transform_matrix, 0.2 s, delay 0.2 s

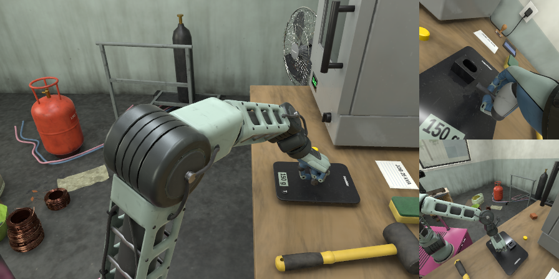R 835 -97 42, 0 0 -100, 70 -71 0, 0, tips 15 29 90, 16 47 91, 6 37 55, -8 34 50, -18 34 45. Camera 210 -440 626, 52 65 -55, 77 -64 -3
matrix: 0.710 0.704 -0.001 0.835 0.704 -0.710 -0.002 -0.097 -0.002 0.001 -1.000 0.042; gripper: 0.000; thumb: 0.015 0.029 0.090; index: 0.016 0.047 0.091; middle: 0.006 0.037 0.055; ring: -0.008 0.034 0.050; little: -0.018 0.034 0.045

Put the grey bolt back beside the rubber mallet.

matrix: 0.716 0.698 -0.002 0.807 0.698 -0.716 -0.002 -0.102 -0.003 0.000 -1.000 0.052; thumb: 0.015 0.033 0.088; index: 0.016 0.044 0.089; middle: 0.006 0.037 0.054; ring: -0.009 0.034 0.049; little: -0.018 0.035 0.044
